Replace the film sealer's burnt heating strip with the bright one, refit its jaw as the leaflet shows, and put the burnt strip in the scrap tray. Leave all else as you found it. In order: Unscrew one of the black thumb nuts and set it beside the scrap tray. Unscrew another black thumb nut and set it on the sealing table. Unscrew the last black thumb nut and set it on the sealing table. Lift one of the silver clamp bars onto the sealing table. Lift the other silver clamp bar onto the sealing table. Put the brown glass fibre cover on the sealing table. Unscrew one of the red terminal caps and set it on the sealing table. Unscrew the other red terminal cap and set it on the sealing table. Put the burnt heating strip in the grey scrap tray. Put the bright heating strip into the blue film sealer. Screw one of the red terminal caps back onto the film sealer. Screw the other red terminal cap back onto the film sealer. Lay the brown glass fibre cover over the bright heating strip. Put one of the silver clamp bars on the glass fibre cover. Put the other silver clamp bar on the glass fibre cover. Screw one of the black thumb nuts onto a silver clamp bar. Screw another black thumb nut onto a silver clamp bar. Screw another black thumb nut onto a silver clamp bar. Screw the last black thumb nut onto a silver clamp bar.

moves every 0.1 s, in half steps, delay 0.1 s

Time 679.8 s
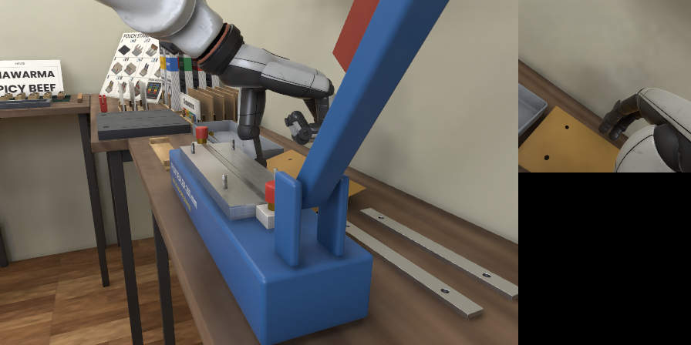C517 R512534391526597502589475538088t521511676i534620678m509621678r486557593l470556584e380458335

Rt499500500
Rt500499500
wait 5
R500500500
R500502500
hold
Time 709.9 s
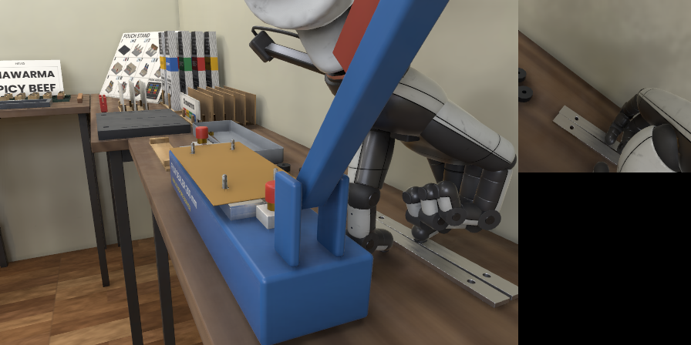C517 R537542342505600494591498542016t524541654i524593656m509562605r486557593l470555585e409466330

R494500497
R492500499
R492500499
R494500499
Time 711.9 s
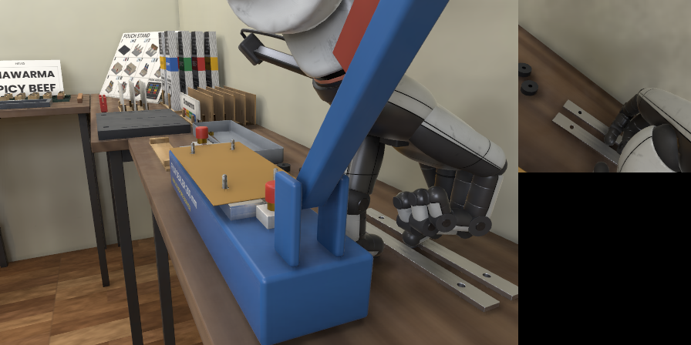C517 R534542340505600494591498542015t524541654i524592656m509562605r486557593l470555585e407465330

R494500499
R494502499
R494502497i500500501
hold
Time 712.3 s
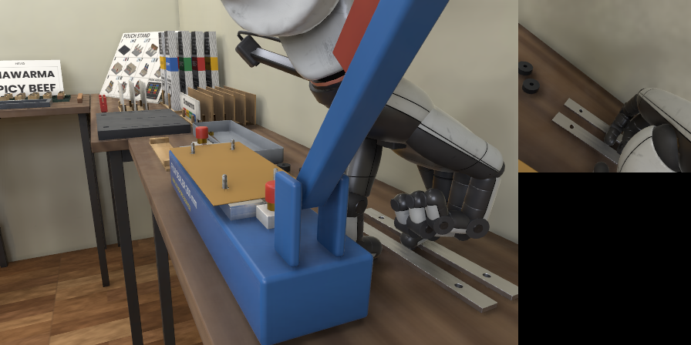C517 R533543340505600494591498542015t524541654i524592656m509562605r486557593l470555585e406465330

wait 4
Ri500501500
hold
hold
Rt500505500i500495500
hold
Ri499500500
Rt500502500i500503500
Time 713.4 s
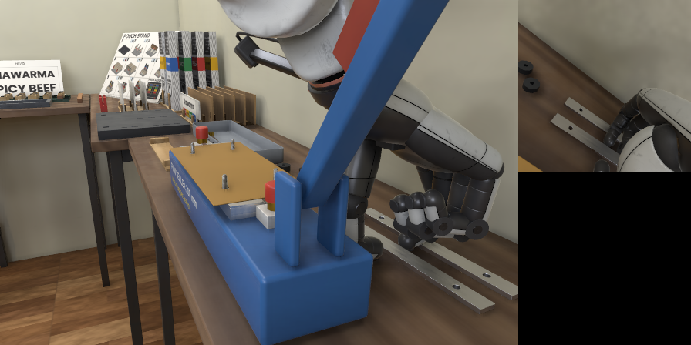C517 R533543340505600494591498542010t524544654i525589656m509562605r486557593l470555585e406465329

hold
Rt500502500
Rt500503500
Rt500503500
hold
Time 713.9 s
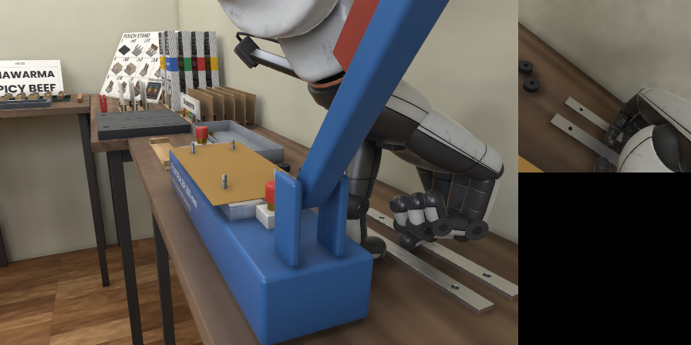C517 R533543340505600494591498542008t524548654i525591656m509562605r486557593l470555585e406465329

Rt500502500
hold
Rt500502500
hold
Rt500502500
Rt500502500
hold
Rt500502500
hold
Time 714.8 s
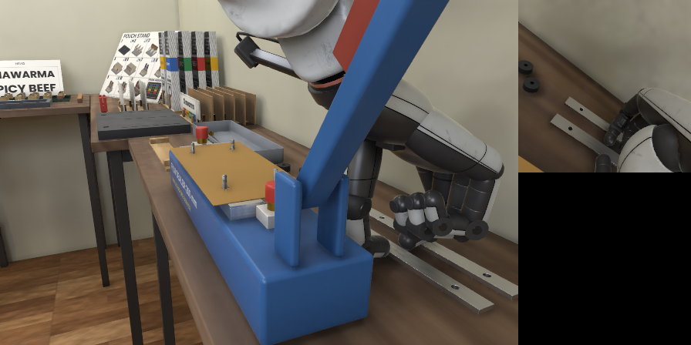C517 R533543340505600494591498542002t525553655i525591656m509562605r486557593l470555585e406465329

Rt500502500
hold
Rt500502500
hold
Rt500502500
Rt500502500
hold
Rt500502500
Rt500499499i500499500l500500499
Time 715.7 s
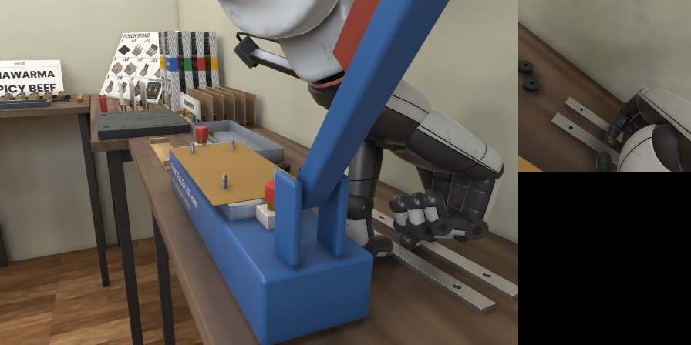C517 R533543340505600494591498542000t525557655i525592656m509562605r486557593l470555585e406465329

Rt500501498i500497499m500500497r500501497l500500497
R498502500m500499495r500500496l501500496
Rr500500496l501501496
R498500500m500500495r500500496l501501496
Rt500503498i500497499m500500496r500500496l500501497
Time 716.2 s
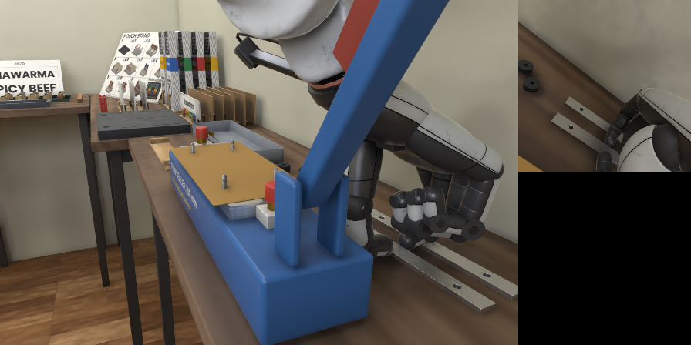C517 R533543340505600494591498542000t525557654i525591655m509561600r486557589l470556580e406465329

Rm500500496r500501496l500501497
Rt501504498i501496499m500500496r500501496l500501497
Rm500500496r500501496l500501497
R498502500m500500496r499501497l500501497
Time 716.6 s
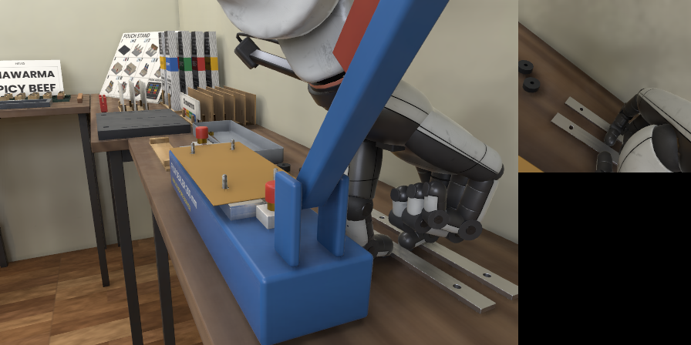C517 R533543340505600494591498542000t525557654i525590655m509562594r486558584l470558576e406465329

Rm500501497r499501497l500501497
Rt500504498m500501497r499502498l500501498
Rm500502498r500502498
hold
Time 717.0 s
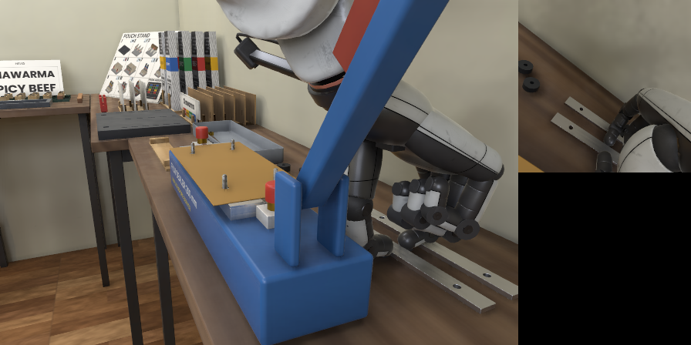C517 R533543340505600494591498542000t525556654i525590655m509563590r486560580l469559573e406465329

hold
R498498500
hold
R500494500
R500492502
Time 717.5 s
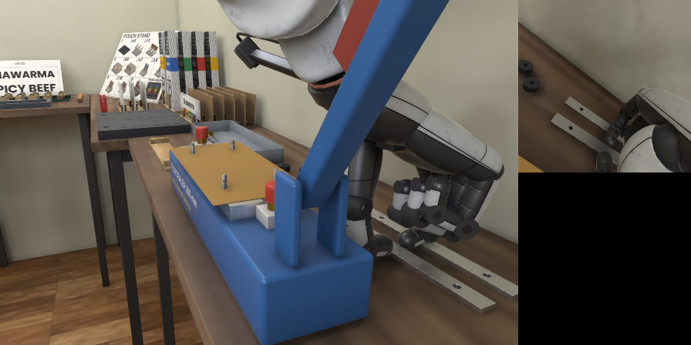C517 R533543340505600494591498542000t525556654i525590656m509564589r486560580l469559572e406465329

R498486502
R498484500
hold
R498494500
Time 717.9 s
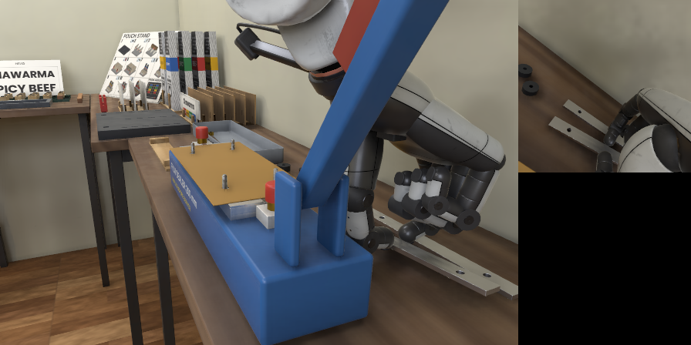C517 R533541340505600493591498542000t524557654i525590656m509564589r486560580l469559572e406464330

hold
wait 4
R500500500
hold
hold
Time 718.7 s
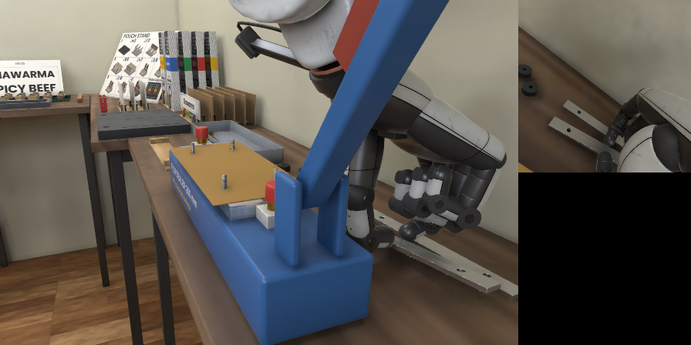C517 R533541340505600493591498542000t524557654i525590656m509564589r486560580l469559572e406465330

hold
R498494500
R498490500
R496486499
R496486499
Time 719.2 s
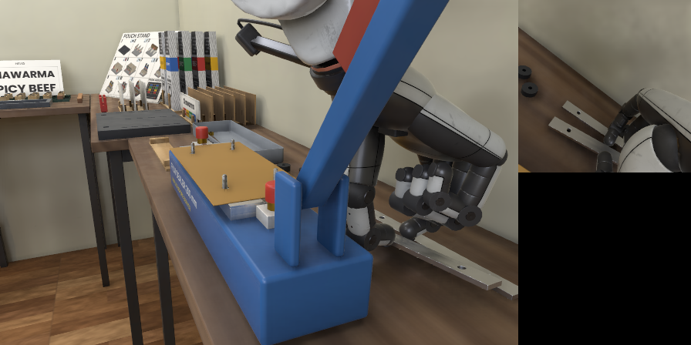C517 R533540340505600493591498542000t524557654i525590656m509564589r486560580l469559572e406465330

R498484500
R500484500
R500486502
R498490502
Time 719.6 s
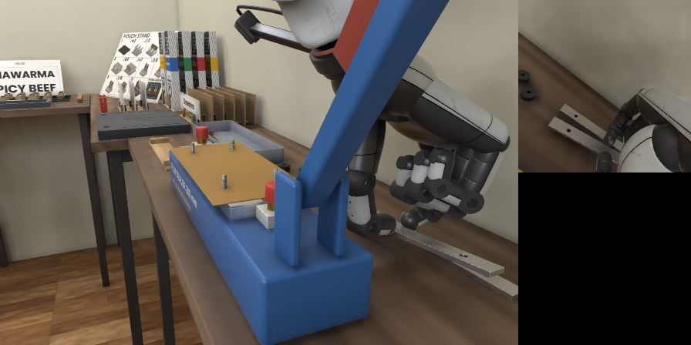C517 R533537340505600493591498542000t524557654i525590656m509564589r486560580l469559572e405464330

hold
hold
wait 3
R498492502
R497486506502502500500
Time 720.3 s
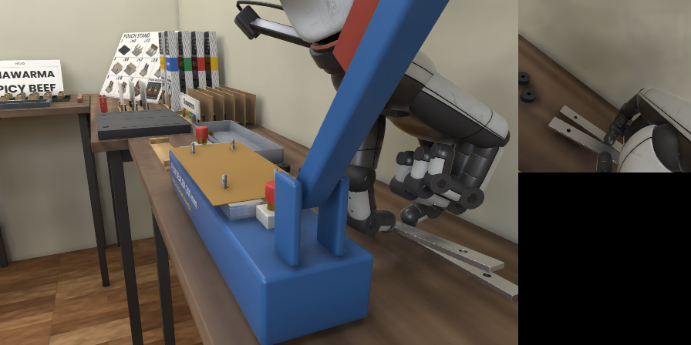C517 R533536340505600493591498542000t524557654i525590656m509564589r486560580l469559572e405464330

R492476509
R488470510
R486460512502500500500
R485456516
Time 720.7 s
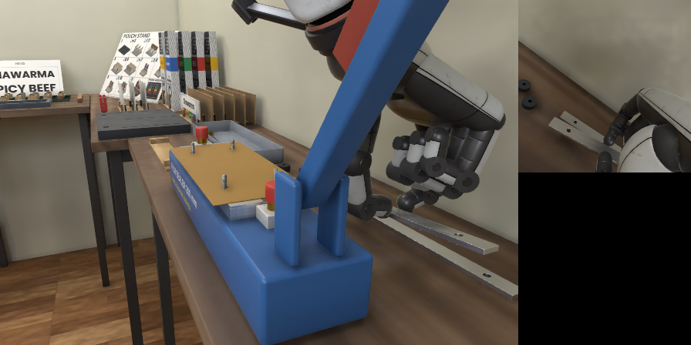C517 R532532342505600494591498541000t524557654i525590656m509564589r486560580l469559572e403463330

R482454521502502502500
R477458526
R471462527502502500500
R468468529502502500500
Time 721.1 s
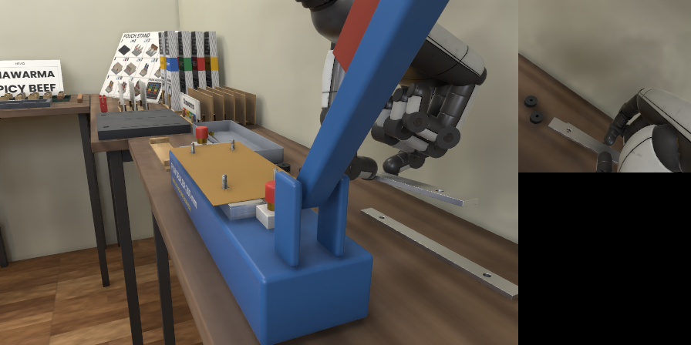C517 R529523346504600495592498540000t524557654i525590656m509564589r486560580l469559572e399462331

R468474529
R468478531502502502500
R464478530t501504499i500496498r499501499
R460482527502502500500
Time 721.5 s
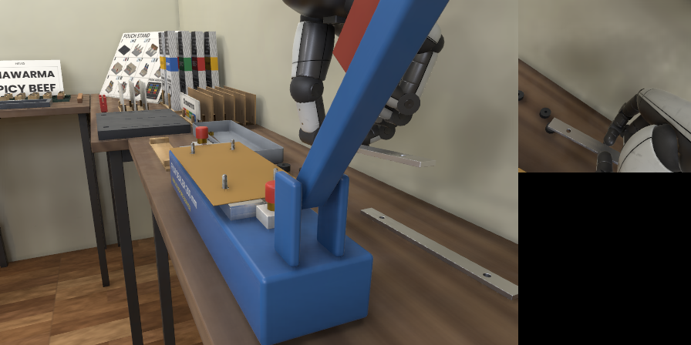C517 R522517353504600496592498538000t524557654i525590656m509564589r486560580l469559572e392460332

R456488518
R451494511502500502500
R450496507502502502500
R450496507
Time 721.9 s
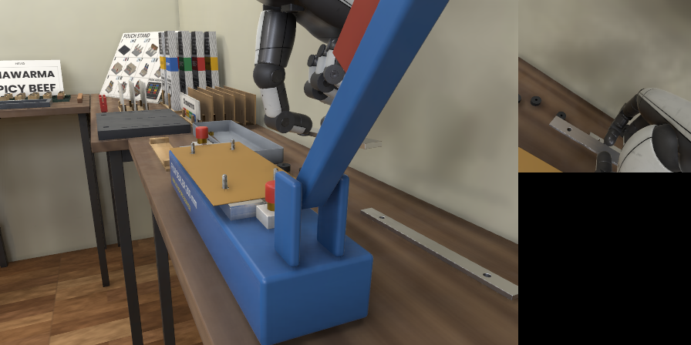C517 R513515357504600497593498537000t525556655i525590655m509564589r485561579l469559572e383458333

R450496505502500502500
R451496501502500502500
R449496499502502502500
R449496501502502502500
